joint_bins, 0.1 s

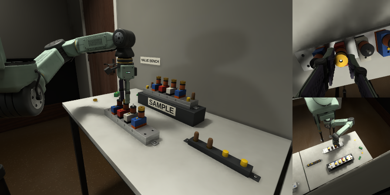R joints -62 108 69 124 63 96 130, 584 -35 968, 0 0 -100, -29 -96 0, 25. Torso joints 616. Base. Camera 249 -551 1175, 63 71 -32, 75 -66 1

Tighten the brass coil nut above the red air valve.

128 128 128 128 128 128 128 84 128 128 128 128
